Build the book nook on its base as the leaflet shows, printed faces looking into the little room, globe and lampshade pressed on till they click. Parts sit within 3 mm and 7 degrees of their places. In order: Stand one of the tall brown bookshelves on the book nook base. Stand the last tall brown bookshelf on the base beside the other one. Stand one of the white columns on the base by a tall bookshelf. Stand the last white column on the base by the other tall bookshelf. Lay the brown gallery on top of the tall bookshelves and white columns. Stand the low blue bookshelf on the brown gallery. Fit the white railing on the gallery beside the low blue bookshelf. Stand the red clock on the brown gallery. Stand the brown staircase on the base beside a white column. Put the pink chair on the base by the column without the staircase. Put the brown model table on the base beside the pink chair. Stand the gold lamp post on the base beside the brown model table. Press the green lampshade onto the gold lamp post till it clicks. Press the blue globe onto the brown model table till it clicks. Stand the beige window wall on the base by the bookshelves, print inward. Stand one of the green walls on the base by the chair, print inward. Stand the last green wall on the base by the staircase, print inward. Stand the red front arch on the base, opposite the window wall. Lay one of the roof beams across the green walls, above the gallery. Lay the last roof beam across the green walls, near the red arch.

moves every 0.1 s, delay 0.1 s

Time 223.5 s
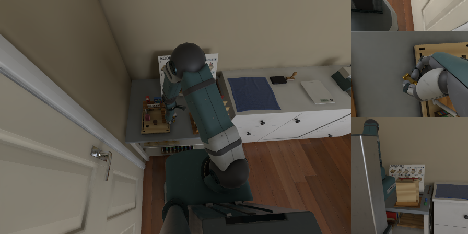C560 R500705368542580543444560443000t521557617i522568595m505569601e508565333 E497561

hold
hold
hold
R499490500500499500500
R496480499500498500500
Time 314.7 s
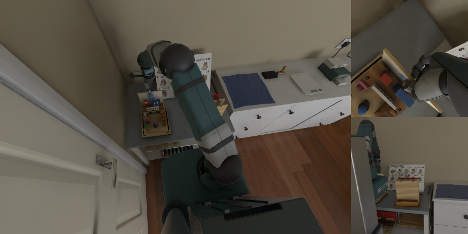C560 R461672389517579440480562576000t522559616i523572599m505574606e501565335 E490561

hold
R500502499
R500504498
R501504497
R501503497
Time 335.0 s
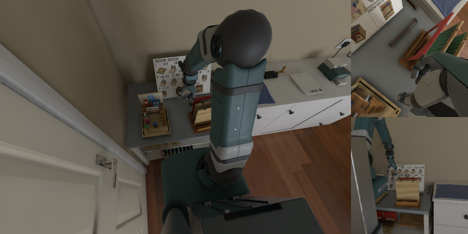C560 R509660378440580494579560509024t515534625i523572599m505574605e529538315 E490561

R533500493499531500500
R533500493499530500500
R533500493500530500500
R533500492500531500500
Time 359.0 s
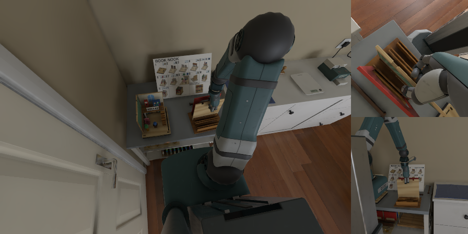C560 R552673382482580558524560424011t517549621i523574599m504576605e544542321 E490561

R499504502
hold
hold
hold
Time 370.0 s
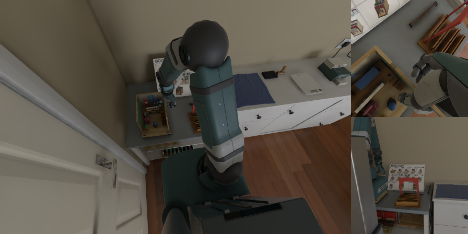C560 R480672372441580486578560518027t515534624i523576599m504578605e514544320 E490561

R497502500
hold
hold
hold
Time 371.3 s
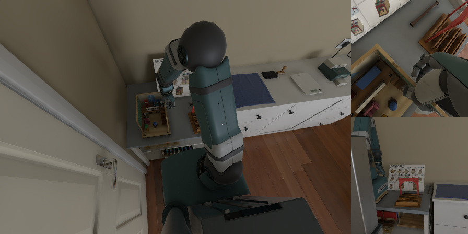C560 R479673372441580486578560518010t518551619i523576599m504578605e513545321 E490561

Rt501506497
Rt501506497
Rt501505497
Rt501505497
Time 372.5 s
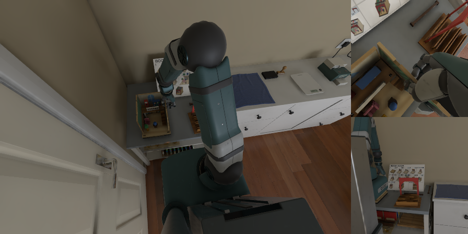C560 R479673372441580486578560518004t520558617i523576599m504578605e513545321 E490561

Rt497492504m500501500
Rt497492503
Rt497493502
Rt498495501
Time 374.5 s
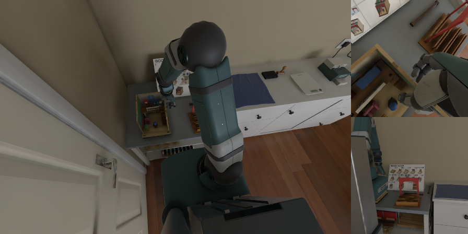C560 R479673372441580486578560518028t515535624i523576599m504579605e513545321 E490561

R504500500
hold
R501499500
R500496500
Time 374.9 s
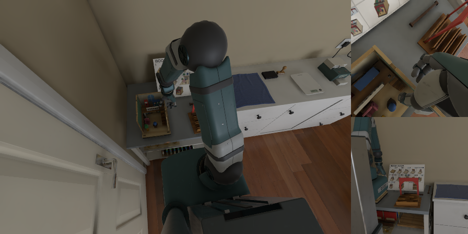C560 R480673372441580486578560518028t515535624i523576599m504579605e514545321 E490561

R500492500
R500489500
R500487500
R500485500
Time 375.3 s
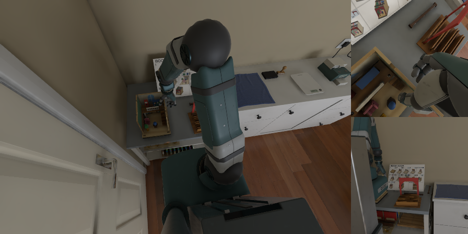C560 R480669372441580486578560518028t515535624i523576599m504579605e515543319 E490561

R500484501
R500490500
R500497500
hold
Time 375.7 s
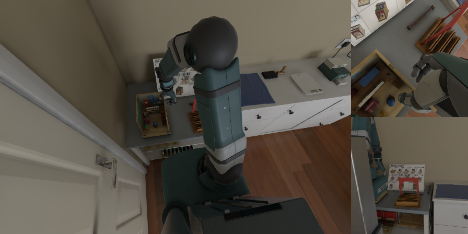C560 R480664372441580486578560518028t515535624i523576599m504579605e516541316 E490561

hold
R511493502500493500500
R523488504500485500500
R534490505500477500500
R541495506500471500500
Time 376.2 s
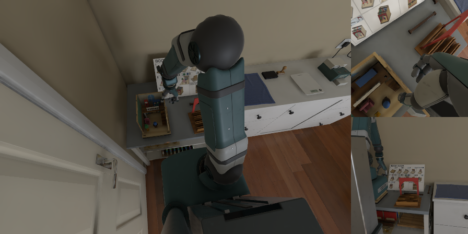C560 R485662372443580480575560526028t515535624i523576599m504579605e519539315 E490561

R545499507500469500500
R546500508500468500500
R546500508500468500500
R546500508500468500500
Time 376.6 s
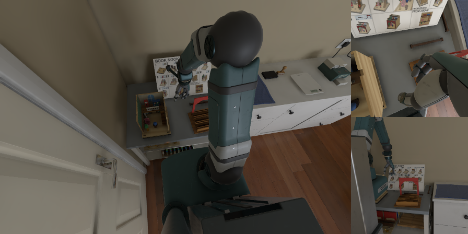C560 R504660375458580457556560557028t515535624i523576599m504579605e527539316 E490561

R546499508500467500500
R545499508500468500500
R545500509500468500500
R544500509500468500500
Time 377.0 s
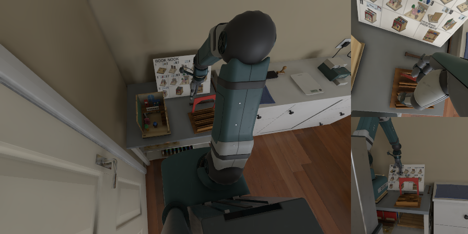C560 R525660378483580442523560577028t515535624i523576599m504579605e535540320 E490561

R543501510500468500500
R541503510500470500500
R532507508500476500500
R523511505500483500500
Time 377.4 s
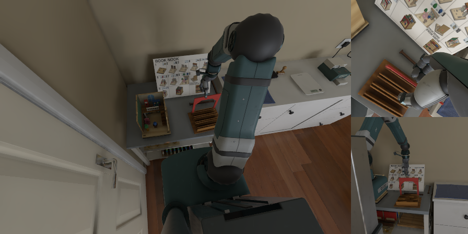C560 R546661382511580441485560578028t515535624i523576599m504579605e542543324 E490561

R512508502500491500500
hold
hold
hold
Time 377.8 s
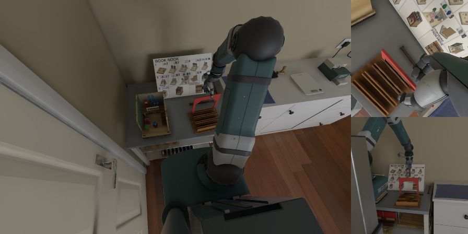C560 R552664383521580443473560575028t515535624i523576599m504579605e544546327 E490561

hold
Rt501509499
R500500500500499500500t503520494
hold
R500500501500500500500
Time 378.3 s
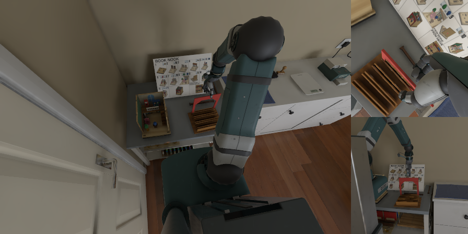C560 R552664383521580443472560575020t516542623i523576599m504579605e544546327 E490561

hold
hold
hold
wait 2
R501509499
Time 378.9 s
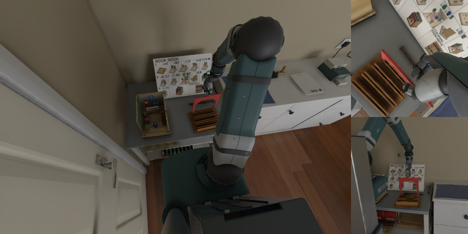C560 R552664384521580443472560575008t518554618i523576599m504579605e544546327 E490561

R502517498
R501519498
R500517499
R500513499
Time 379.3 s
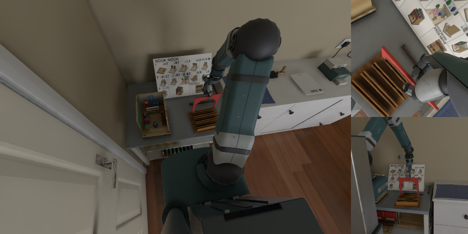C560 R553669383521580443472560575008t518554618i523576599m504579605e545548330 E490561

R500510500
R501506499
R501503497
hold
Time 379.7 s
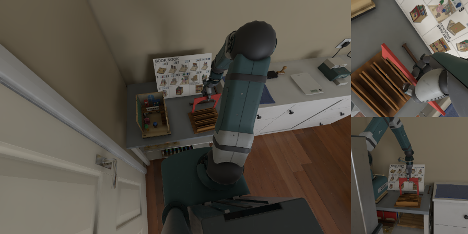C560 R553674383521580443472560575008t518554618i523576599m504579605e545550332 E490561

hold
hold
Rt503512492
hold
Rt503512492
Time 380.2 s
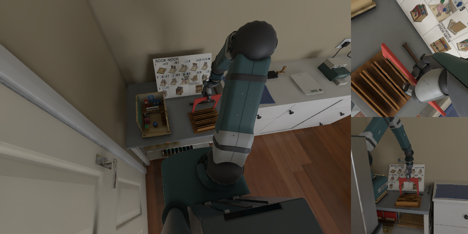C560 R553674382521580443472560575006t519556617i523576599m504579605e545550332 E490561

Rt502511491
Rt502511491
Rm500499500
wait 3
R500496500
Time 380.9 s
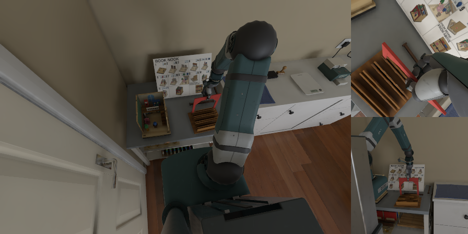C560 R553674382521580443472560575000t521563613i523577598m504579605e545550332 E490561

R500490500
R500483500
R500479500
R500479500
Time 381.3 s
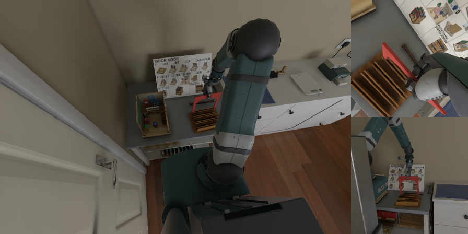C560 R553669382521580443472560575001t521563613i523577598m504579605e545548330 E490561

R500482500
R500490500
hold
hold
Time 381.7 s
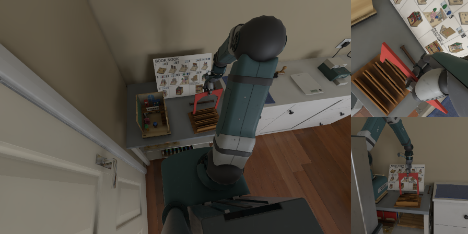C560 R553663382521580444472560575001t521563613i523578598m504580605e544545326 E490561

R494495493500501500500
R488490484500503500500
R479490474501504500500
R472495466501505500500
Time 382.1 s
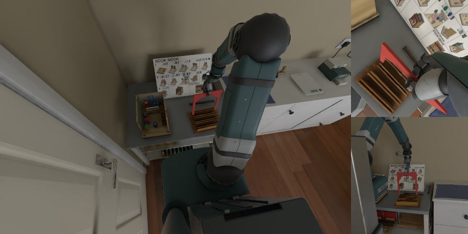C560 R549660378519580443475560576001t521563613i523578599m504580605e543542323 E490561

R468498461501506500500
R466500460501505500500
R465500460500504500500
R463501461500503500500
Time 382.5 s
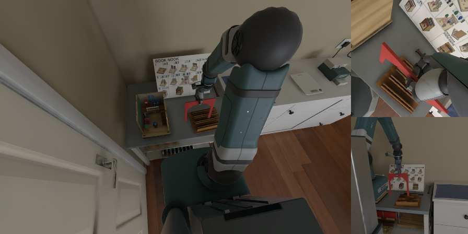C560 R535660361515581444480558579001t521563612i523578599m504580605e538535311 E490561

R461501463
R459501466501500501500
R457501469501499501500
R454501472501497501500
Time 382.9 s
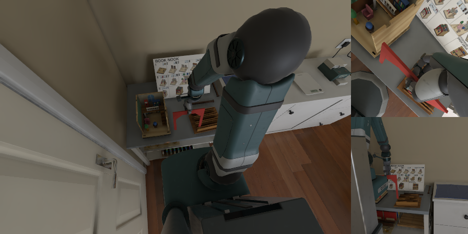C560 R517660345514582444481557580001t521563612i523578599m504580605e532531300 E490561

R451501477501497501500
R449501481500497501500
R447501485500497501500
R445502488500498501500
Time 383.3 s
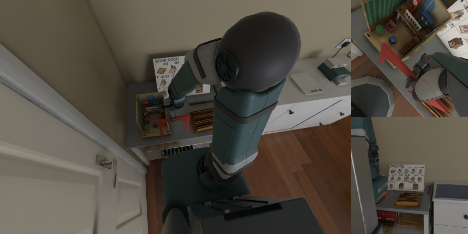C560 R496661335515583446476556579001t521563612i523578599m504580605e526530295 E490561

R446502489501499502500
R449504492
R462508500500502501500
R476512510500503501500
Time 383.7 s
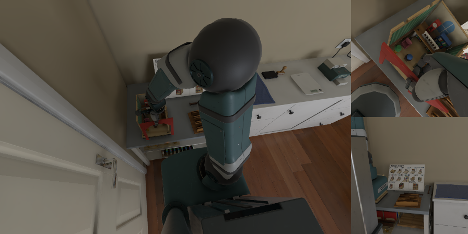C560 R475662331515583446473556579001t521563612i523578599m504580605e517533297 E490561

R488512515501503501500
R494510515501503501500
R498505509
R500501503500501500500
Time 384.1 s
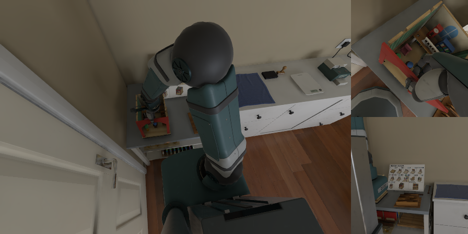C560 R470667337512583446477555580001t521563612i523578599m504580605e510537303 E490561

hold
hold
R501501501501500501500
R502502502502501502500
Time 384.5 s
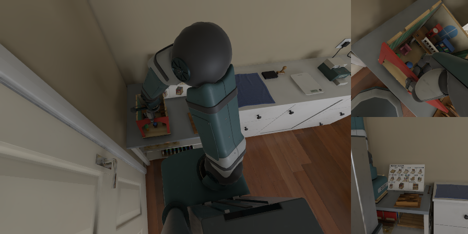C560 R470667337511583446477555580001t521563612i523578599m504580605e510537304 E490561

R502502502502501502500
R502502502502501502500
hold
hold
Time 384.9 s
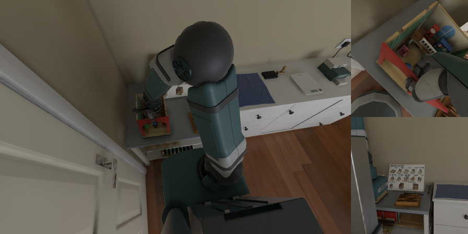C560 R470668338508585448477552582001t521563612i523578599m504580605e511537304 E490561

hold
R500500501
R500500502501499500500
hold
hold
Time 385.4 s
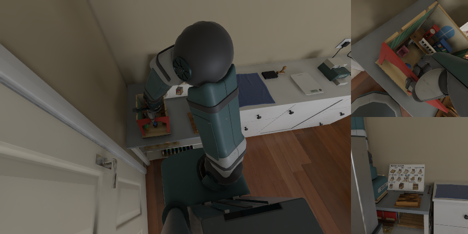C560 R470668338508585449476552582001t521563612i523578599m504580605e511537304 E490561

hold
R501502500
R501503500
R501503500
R500504500
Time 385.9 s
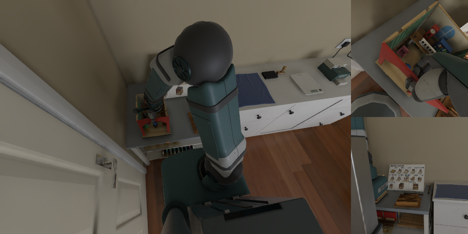C560 R471669338508586449476551582001t521563612i523578599m504580605e511537304 E490561

R500504500
R500504500
R500503500
R500503500
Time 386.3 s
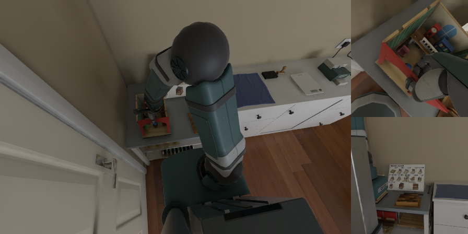C560 R471671338509586449476551582001t521563612i523578599m504580605e510538305 E490561

hold
hold
hold
R500501500
R500503499500500500500
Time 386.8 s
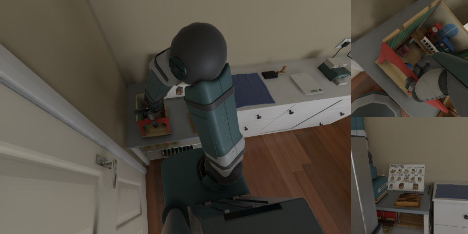C560 R471672338508586449476551582001t521563612i523578599m504580605e509538306 E490561

R499503498
R498502498500499500500
R497502497
R497502497500499500500
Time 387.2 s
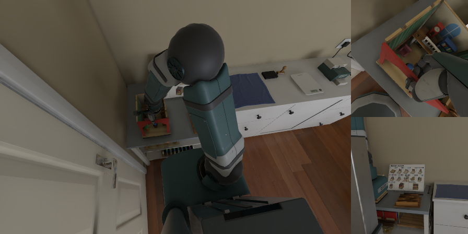C560 R470673338509586449475551582001t521563612i523578599m504579605e508539306 E490561

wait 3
Rt501506495m500499500
hold
hold
Rt499497502i500499500m500500501
Ri500500501m500500501
Rt499497502i500501500m500500499
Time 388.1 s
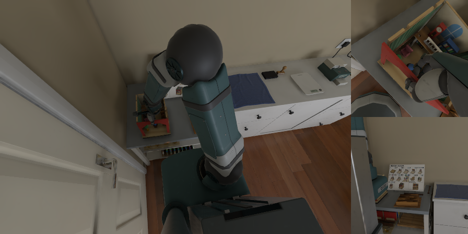C560 R469673337509586449475551582002t520561613i523578599m504579605e508539306 E490561

Ri500501500m500500499
hold
Rt500499501
Ri500499500
Rt499499501
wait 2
Rt500497502
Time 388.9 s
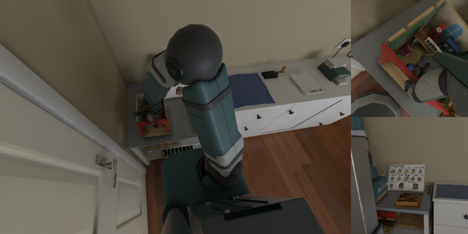C560 R469673337509586449475551582006t519557617i523578599m504579604e508539306 E490561

hold
Rt500497502
Rt500497502
Rt500497502
Rt500497502
Rt499497502
Rt499497502
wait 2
Rt500499500
Rt500499500
